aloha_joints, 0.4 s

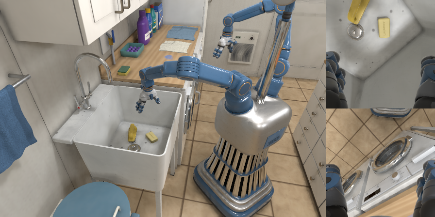R joints -22 15 -1 110 -21 63 -58, 398 -99 1041, 0 0 -100, 0 100 0, 115, tips 0 -72 116, 15 70 117, -15 70 117. L joints 86 40 59 96 120 -60 -94, 359 534 863, 3 1 -100, 3 -100 0, 115, tips 0 71 116, 15 -68 118, -15 -68 118. Torso joints 128. Camera -598 1019 1650, 68 -42 -61, -53 -85 -1
[1.495, 0.704, 1.030, 1.679, 2.100, -1.042, -1.647, 1.00, 0.000, 0.071, 0.116, 0.015, -0.068, 0.118, -0.015, -0.068, 0.118, -0.381, 0.270, -0.023, 1.928, -0.362, 1.099, -1.021, 1.00, 0.000, -0.072, 0.116, 0.015, 0.070, 0.117, -0.015, 0.070, 0.117, 0.128]

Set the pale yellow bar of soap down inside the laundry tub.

[1.542, 0.606, 1.117, 1.636, 2.216, -1.143, -1.728, 1.00, 0.000, 0.072, 0.115, 0.015, -0.070, 0.117, -0.015, -0.070, 0.117, -0.381, 0.270, -0.023, 1.928, -0.362, 1.099, -1.021, 1.00, 0.000, -0.072, 0.116, 0.015, 0.070, 0.117, -0.015, 0.070, 0.117, 0.128]
